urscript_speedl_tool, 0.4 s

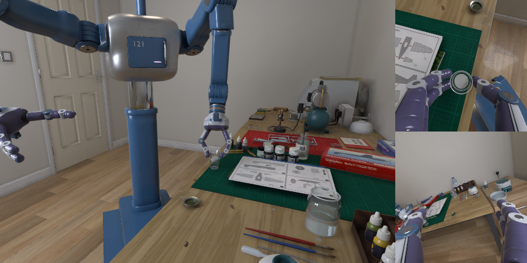R -343 135 494, 95 14 -28, -32 37 -87, 126, tips 0 -75 146, 12 74 147, -12 74 147. L 62 288 766, -7 88 -46, -98 2 17, 33, tips 0 26 145, 12 -25 147, -12 -25 147. Camera 1086, 0 26 97, 100 0 0

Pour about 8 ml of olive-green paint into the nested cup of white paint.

speedl(in_tool([0.000, 0.000, 0.000, 0.00, 0.00, 0.00]), a=5) # right
rq_move(0) # right
set_thumb([0.000, 0.000, 0.000]) # right
set_index([0.000, 0.000, 0.000]) # right
set_middle([0.000, 0.000, 0.000]) # right
speedl(in_tool([0.000, 0.000, 0.000, 0.00, 0.00, 0.00]), a=5) # left
rq_move(168) # left
set_thumb([0.000, 0.014, 0.000]) # left
set_index([0.000, -0.011, 0.000]) # left
set_middle([0.000, -0.012, 0.000]) # left
